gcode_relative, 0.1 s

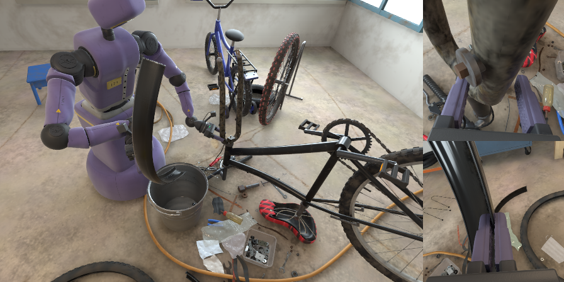R 500 -207 598, 83 -52 -18, -55 -82 -15, 3. L 448 314 347, 86 38 -34, 41 -91 0, 46. Camera 941 -456 1158, -43 59 -68, 79 61 3

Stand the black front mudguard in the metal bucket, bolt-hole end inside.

T1 G91 G1 X0.0 Y0.0 Z0.0 A0.0 B0.0 C0.0 S0.4
T2 G91 G1 X-0.3 Y0.7 Z-0.2 A0.0 B0.0 C0.0 S5.7
